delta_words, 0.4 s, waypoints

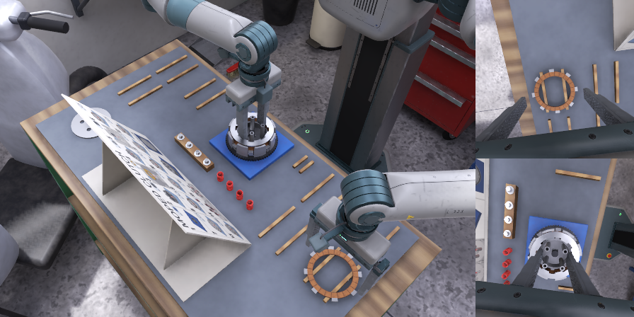R 32 820 701, 0 100 0, 75 0 67, 53. L 197 835 348, 0 100 0, -67 0 75, 128. Camera 909, 0 81 59, 100 1 0

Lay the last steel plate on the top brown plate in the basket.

R down 4 away 1 open 3 L right 0 tipaway 0
